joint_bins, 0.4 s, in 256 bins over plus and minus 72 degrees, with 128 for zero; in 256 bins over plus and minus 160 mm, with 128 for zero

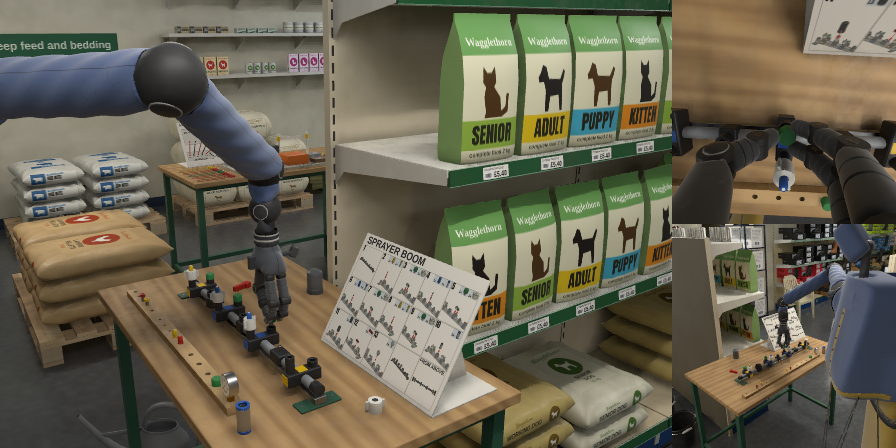R joints 57 101 -87 103 -59 -1 -134, 379 -819 954, 0 0 -100, -69 -72 0, 12, tips 0 -17 176, 15 18 178, -15 16 178. Torso joints 891. Base. Camera -946 -1317 1584, 93 23 -28, 24 -97 -1

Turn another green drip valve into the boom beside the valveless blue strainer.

127 127 127 127 130 128 128 0 128 128 128 128 128 128 128 128 128 128 128 128 128
